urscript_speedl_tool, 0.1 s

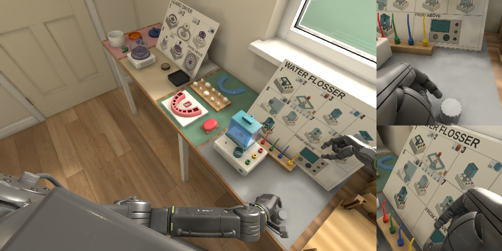R 423 509 282, -46 87 19, 40 1 92, 12, tips 12 22 105, 12 57 106, 5 37 62, -9 34 55, -18 32 50. L 297 662 137, 60 77 -22, -35 0 -94, 25, tips 12 -13 104, 13 -66 105, 5 -36 62, -9 -34 56, -18 -33 50. Base. Camera 684, 0 80 60, 100 0 0

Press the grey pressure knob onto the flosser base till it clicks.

speedl(in_tool([0.000, 0.000, 0.000, 0.00, 0.00, 0.00]), a=5) # right
rq_move(218) # right
set_thumb([0.000, 0.000, 0.000]) # right
set_index([0.000, 0.000, 0.000]) # right
set_middle([0.000, 0.000, 0.000]) # right
set_ring([0.000, 0.000, 0.000]) # right
set_little([0.000, 0.000, 0.000]) # right
speedl(in_tool([0.003, -0.001, 0.015, 0.00, 0.00, 0.00]), a=5) # left
rq_move(197) # left
set_thumb([0.000, -0.026, 0.000]) # left
set_index([0.000, 0.025, 0.000]) # left
set_middle([0.000, 0.000, 0.000]) # left
set_ring([0.000, 0.000, 0.000]) # left
set_little([0.000, 0.000, 0.000]) # left
set_base([0.000, 0.000, 0.00])
